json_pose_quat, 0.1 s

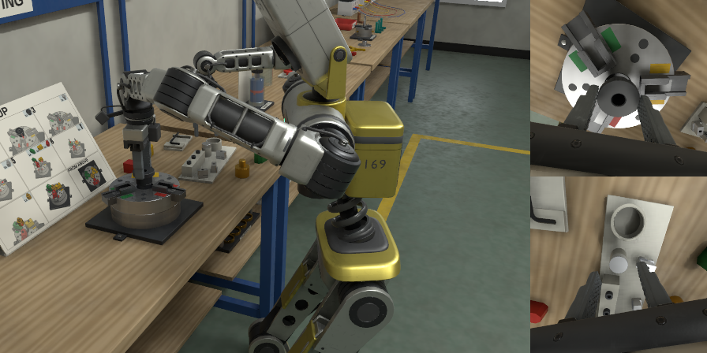R 311 -479 85, 0 0 -100, -99 -13 0, 48. L 441 -113 130, -1 0 -100, -13 -99 0, 52. Base. Camera 210 1190 725, -4 -90 -43, -100 4 2
{"right": {"position": [0.311, -0.479, 0.085], "rotation": [0.002, -0.751, 0.661, 0.000], "gripper": 0.048}, "left": {"position": [0.441, -0.113, 0.130], "rotation": [0.002, 0.998, -0.068, -0.003], "gripper": 0.052}, "base": [0.000, 0.000, 0.000]}

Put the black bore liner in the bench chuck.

{"right": {"position": [0.311, -0.479, 0.086]}, "left": {"gripper": 0.041}}
